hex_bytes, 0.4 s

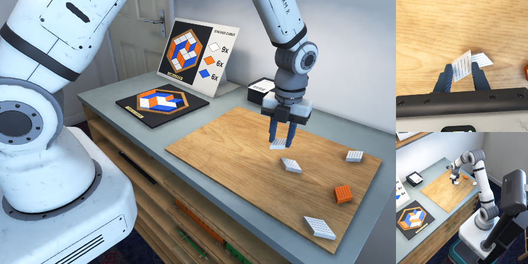R 214 387 552, 1 100 -1, 83 -1 -55, 33. Base. Camera 466, -1 54 84, 100 2 0

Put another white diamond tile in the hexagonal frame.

94138A7FD8047FDA95B80800800800
